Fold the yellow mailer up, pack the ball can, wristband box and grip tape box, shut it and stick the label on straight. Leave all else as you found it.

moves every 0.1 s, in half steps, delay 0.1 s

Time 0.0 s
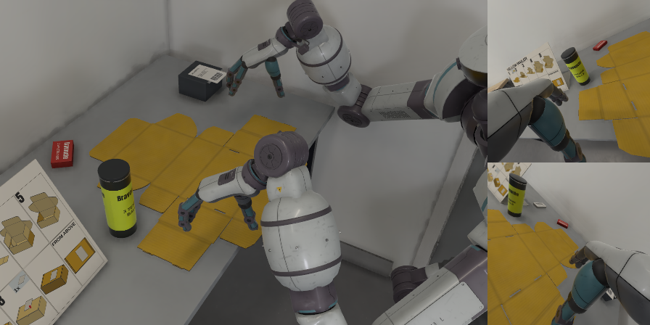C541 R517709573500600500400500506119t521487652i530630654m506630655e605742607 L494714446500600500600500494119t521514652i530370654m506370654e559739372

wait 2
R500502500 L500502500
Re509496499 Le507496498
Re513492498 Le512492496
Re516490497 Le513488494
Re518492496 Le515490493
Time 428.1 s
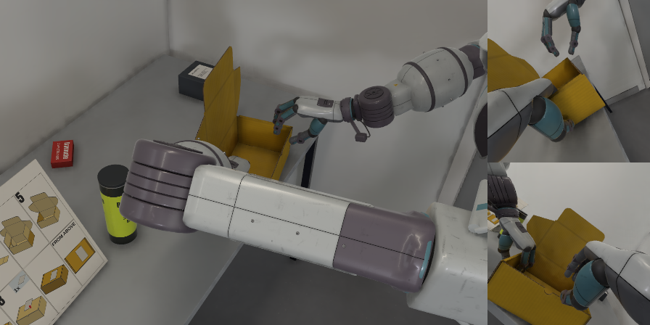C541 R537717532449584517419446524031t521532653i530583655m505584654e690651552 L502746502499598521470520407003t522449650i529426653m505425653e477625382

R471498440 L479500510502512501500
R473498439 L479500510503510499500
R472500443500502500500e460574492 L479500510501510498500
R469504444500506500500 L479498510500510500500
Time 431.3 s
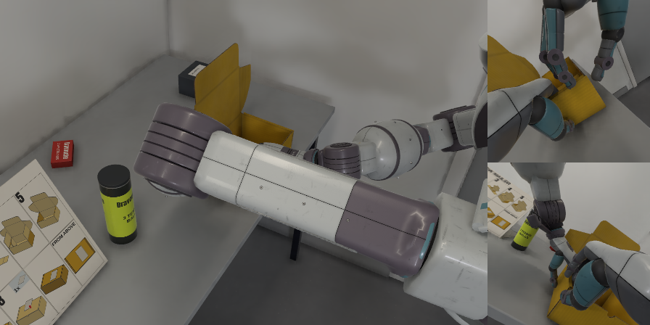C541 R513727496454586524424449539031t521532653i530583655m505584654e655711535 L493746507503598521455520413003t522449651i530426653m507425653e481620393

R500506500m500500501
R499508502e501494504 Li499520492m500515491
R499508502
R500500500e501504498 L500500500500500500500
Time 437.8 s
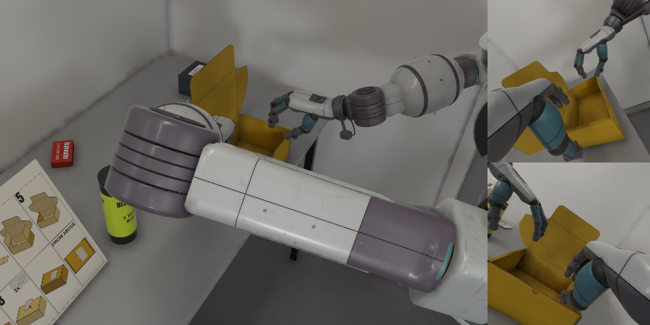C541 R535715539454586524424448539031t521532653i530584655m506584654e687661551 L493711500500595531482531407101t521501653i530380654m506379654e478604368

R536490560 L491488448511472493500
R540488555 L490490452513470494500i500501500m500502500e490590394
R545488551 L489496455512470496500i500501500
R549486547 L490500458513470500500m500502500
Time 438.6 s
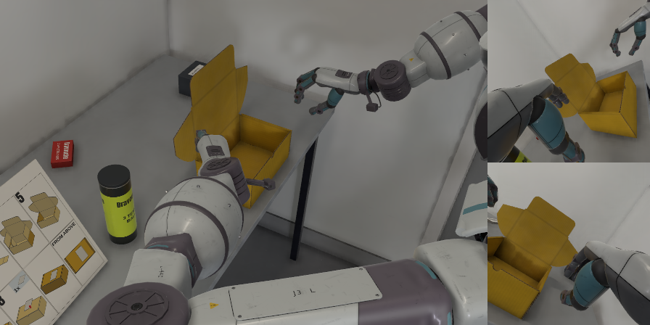C541 R555709561454586524424448539031t521532653i530584655m506584654e694615550 L487708481482588544522547414107t521506653i530379654m506378654e475640328

R564480536 L483506466513468517500
R564476534 L480508467511468517500
R565474532 L478508467511468517500
R567474531 L477508468511468517500e510550497
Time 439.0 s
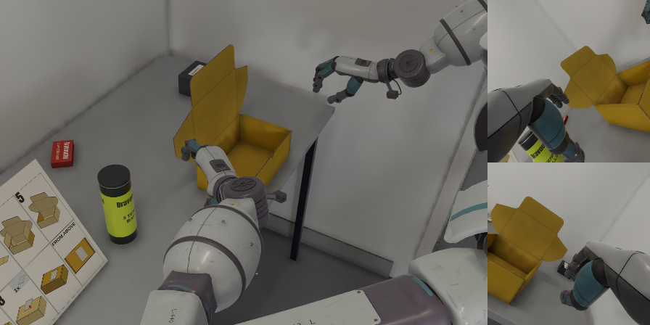C541 R569704569454586524424448539031t521532653i530584655m506584654e700600542 L481708473462581544536557426106t521505653i530379654m506379654e478655321

R570476530 L477506470513466517500
R570476530 L481506472510466519500
R559478526 L480506474510466519500e507544522
R531490513 L480508480511468517500
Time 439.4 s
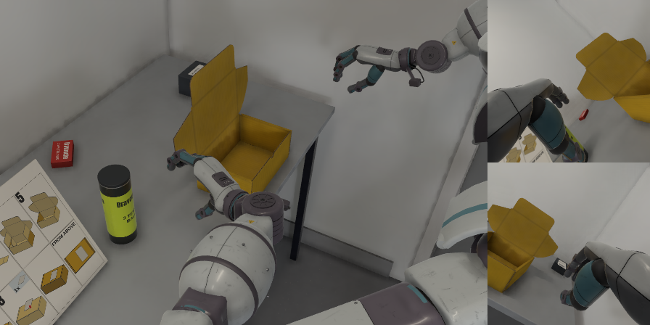C541 R583698575454586524424448539031t521532653i530583655m506584654e710592532 L475709466443572539545567441106t521505653i530379654m506379654e480666320

L482510485512470515500
R497504501 L483512488514472509500
L483508488518478502500
L481506487524486494500e510522497
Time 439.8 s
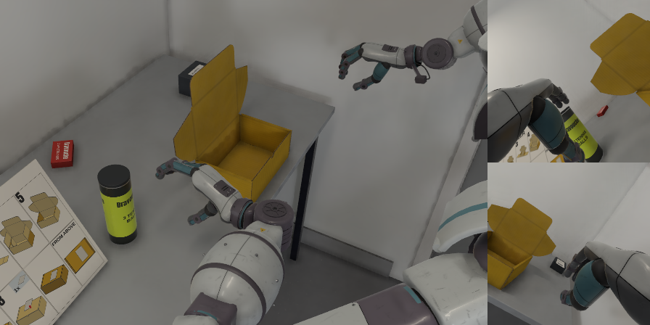C541 R586698576454586524424449539031t521532653i530584655m506584654e713591530 L471710462430564533550576459106t521505653i530379654m506379654e482675324

L480504484527490491500
L480504484528492489500
L482510485528492487500e514520479
L479506486530492488500
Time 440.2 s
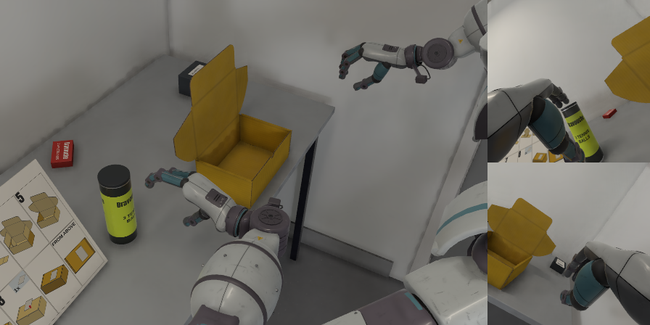C541 R586698576454586524424449539031t521532653i530584655m506584654e713591530 L466710458433562540559578478106t521505653i530379654m506379654e485680321

L478508484530492488500
L478508484528494487500e511516481
L480506484528494487500
L481506487528492487500
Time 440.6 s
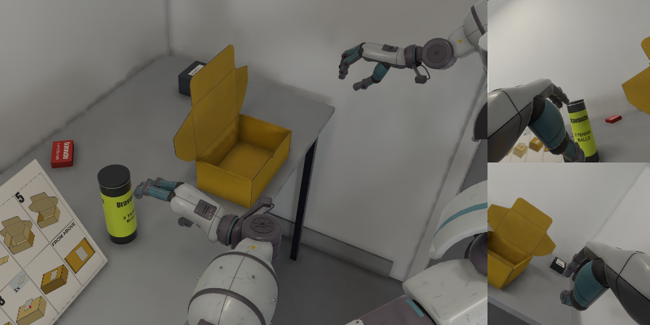C541 R586698576454586524424449539031t521532653i530584655m506584654e713591530 L462712455437559550567574498106t521505653i530379654m506379654e488683317

L481508487528492487500e512516490
L481510489528492487500
L479510488528492487500
L481512489528492487500
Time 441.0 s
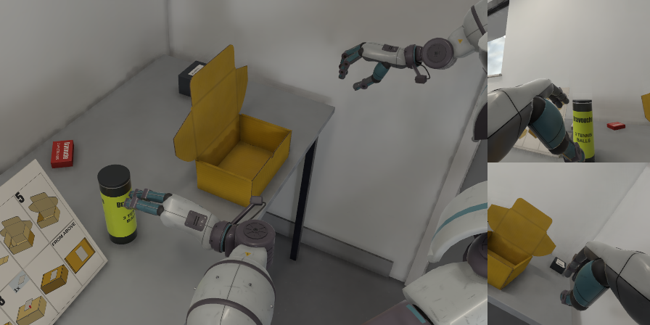C541 R586698576454586524424449539031t521532653i530584655m506584654e713591530 L458713453440554559574565517106t521505653i530379654m506379654e490687314

L481510489528492487500e511516493
L482512491531492486500
L479512492530492488500
L481514493528492487500e511518500
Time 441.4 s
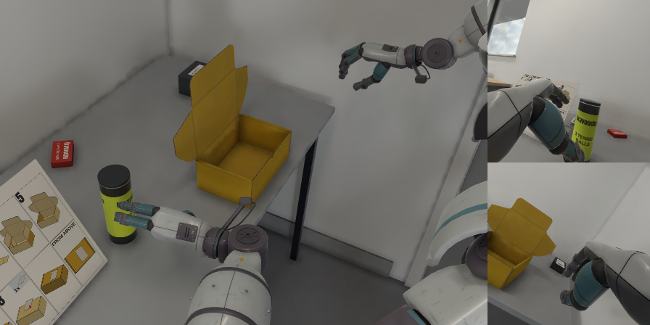C541 R586698576454586524424449539031t521532653i530584655m506584654e713591530 L454715451442546567579551534106t521505653i530379654m506379654e493691312

L481512493528492487500
L481512495528492487500
L484514498528492487500
L483512500528492487500e524536504
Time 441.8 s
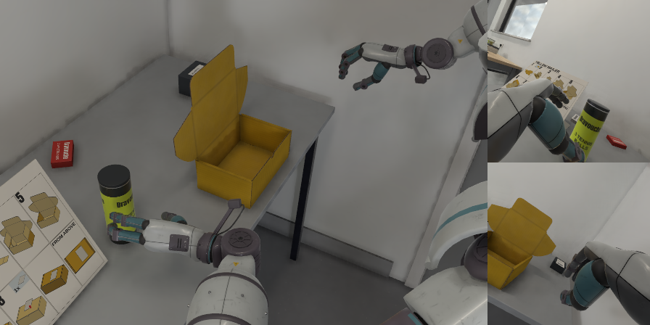C541 R586698576454586524424449539031t521532653i530584655m506584654e713591530 L450717450442537572581534548106t521505653i530379654m506379654e496695312

L483514500528492487500e532550505
L485516501529492485500e538556505
L484516503528492487500e542560509
R500498500 L484512503528492487500e544558514
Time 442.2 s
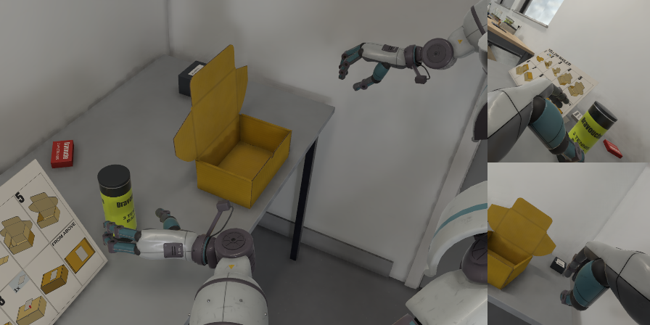C541 R586698576454586524424449539031t521532653i530584655m506584654e713591530 L446720451442528576581513557106t521505653i530379654m506379654e502705313

L489514502525492490500e540550512
L495508502515496495500
hold
hold
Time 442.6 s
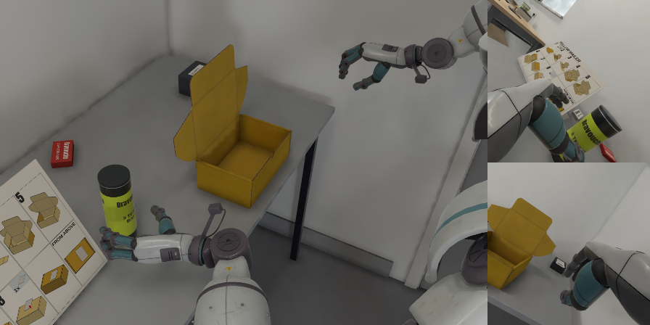C541 R586698576454586524424449539031t521532653i530584655m506584654e713590530 L444722452440521578579500561106t521505653i530379654m506379654e509714315

L500500500
L498502506e505510508
L492508523e516528527
L485514535e525540541
L480514537e528542546
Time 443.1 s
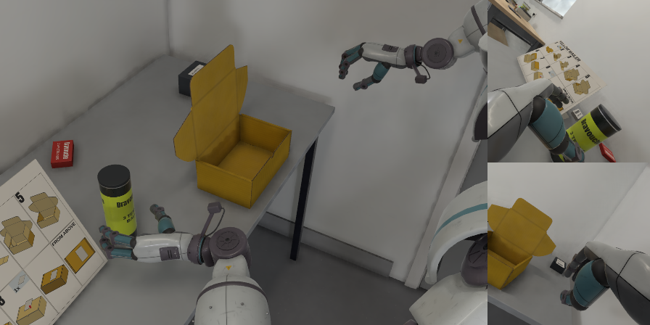C541 R586698576454586524424449539031t521532653i530584655m506584654e713591530 L443723454440521577579500561106t521505653i530379654m506379654e511717317

L479510533e529540544
L483510530e529538543
L483506530e529534543
L481508529e530534545
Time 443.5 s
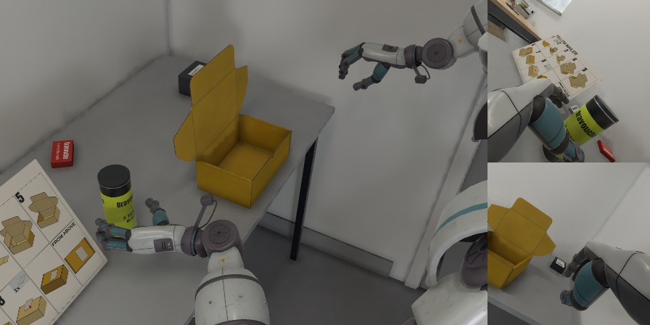C541 R586698576455586524424449539031t521532653i530584655m506584654e713590530 L439725461440521577579500561106t521505653i530379654m506379654e517725326

L479506529e530532545
L480508525e531530543
L483506517e526524535
L490502509
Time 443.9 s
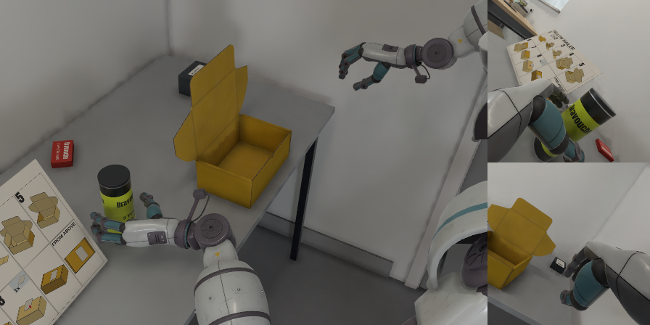C541 R586698576455586524424449539031t521532653i530584655m506584654e713590530 L435727467440521578579500561106t521505653i530379654m506379654e523732336

hold
hold
hold
Lt500496500i500503500m500503500
Lt500494500i500506500m500505500
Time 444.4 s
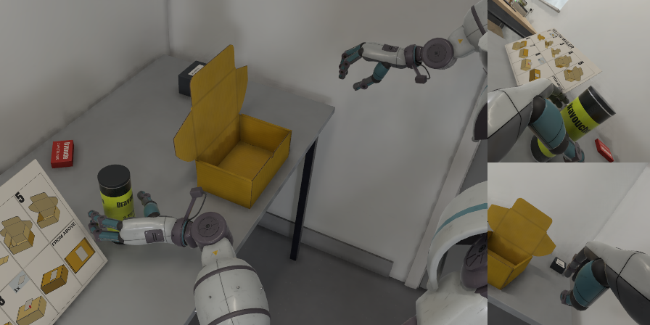C541 R586698576454586524424449539031t521532653i530584655m506584654e713590530 L433727468440521577579500561106t521505653i530379654m506379654e525733338

Lm500505500
Lt500495500i500505500m500505500
Lt500494500i500506500m500505500
Li500506500m500505500
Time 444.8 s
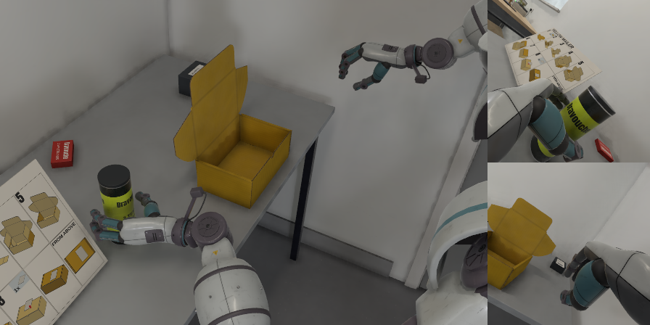C541 R586698576454586524424449539031t521532653i530584655m506584654e713591530 L433727468440521577579500561094t522499653i530385654m506384654e525733338

Lt500495500i500506500m500505500
Lt500495500i500506500m500505500
Lt500495500i500506500m500505500
Lt500495500i500505500m500505500
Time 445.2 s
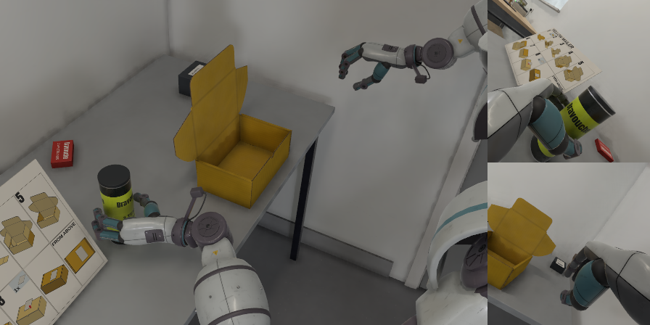C541 R586698576454586524424449539031t521532653i530584655m506584654e713591530 L433727468440521577579500561081t522493653i530393654m506390654e525733338

Lt500495500i500505500m500505500
Lt500501500i500505500m500505500
Lt500501500i500505500m500505500
Li500499500m500505500
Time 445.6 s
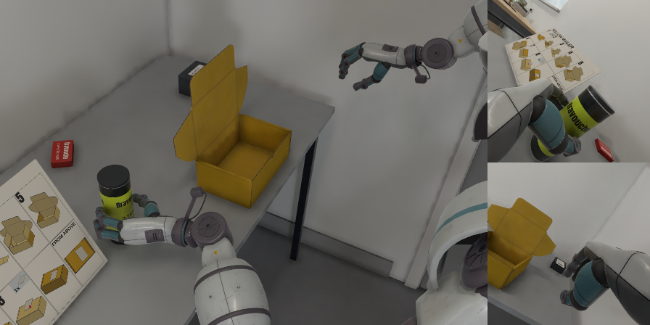C541 R586698576454586524424449539031t521532653i530584655m506584654e713591530 L433727468440521577579500561071t522489653i530399654m506396654e525733338

Li500499500m500505500
Lm500505500
Lt500491500i500506500m500502500
Lt501478499i500514499m500505499
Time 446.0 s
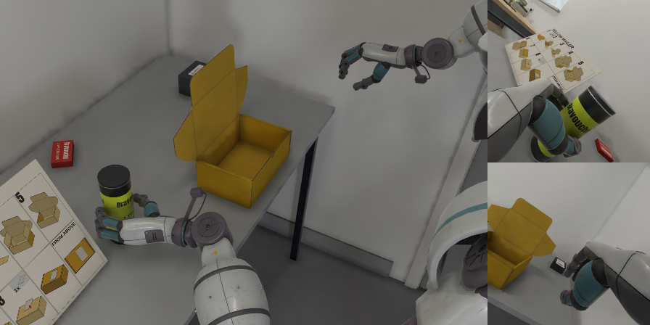C541 R586698576454586524424449539031t521532653i530584655m506584654e713591530 L433727468440521577579500561070t521491653i530399655m506401655e525733338

Lt502467496i500520497m500509498
Lt502468496
Lt502467495i499521497m500512498
hold
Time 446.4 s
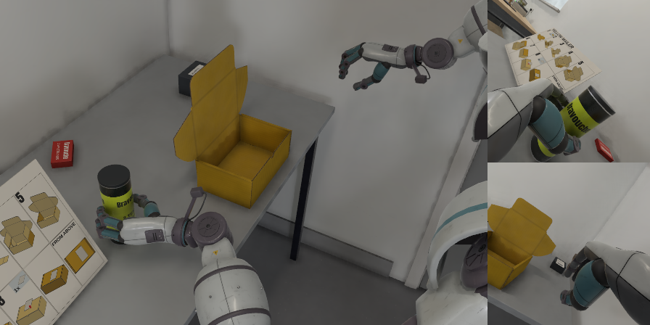C541 R586698576454586524424449539031t521532653i530584655m506584654e713591530 L433727469440521577579500561065t521487653i530402655m506402655e525733338

hold
L504482495
L507464492
L510456491
L513458492498500499500
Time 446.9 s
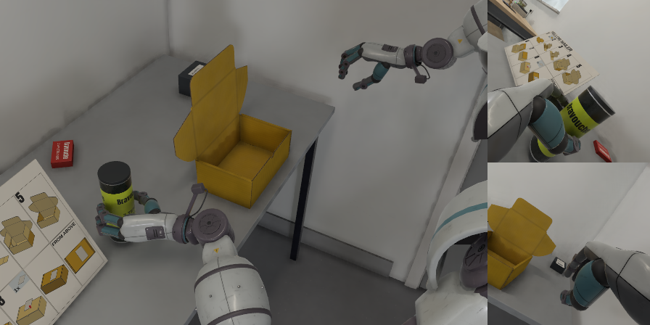C541 R586698576454586524424449539031t521532653i530584655m506584654e713591530 L434722467440521577579500561065t521488653i529402655m505402655e525733337

L518462492492504499500e484486486
L520464492485508499500
L522468491479512499500
L528468493475514499500
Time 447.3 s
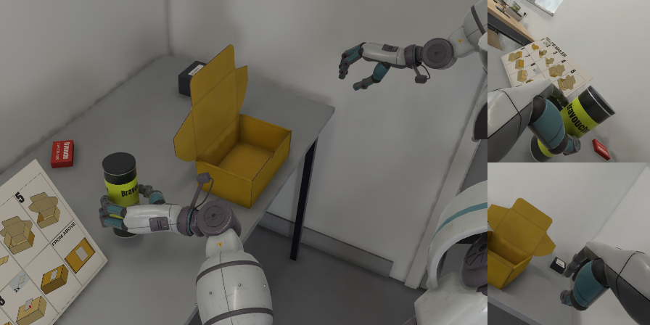C541 R586698576454586524424449539031t521532653i530584655m506584654e713591530 L439715466443527578581504558065t521488653i529402655m505402655e522731334

L536470494473514499500e465466472
L542472496471514498500
L543470499471516498500
L546474502474516497500
